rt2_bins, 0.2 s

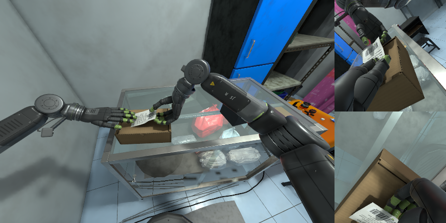R 495 117 118, -19 92 -34, 0 -35 -94, 14, tips 15 32 124, 21 61 125, 3 60 125, -12 62 121, -28 64 109. L 446 287 41, 9 -31 -95, -28 90 -33, 30, tips 55 -104 75, 27 -144 97, 4 -153 102, -18 -145 97, -40 -123 85. Base. Head 8 32. Camera 182 15 429, 72 12 -69, 14 -99 -3

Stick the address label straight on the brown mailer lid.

0 128 130 128 128 128 128 218 128 128 128 128 128 128 128 129 128 128 128 128 128 128 128 128 127 124 128 128 128 175 128 128 128 128 128 128 128 128 128 128 128 128 128 128 128 128 128 128 128 128
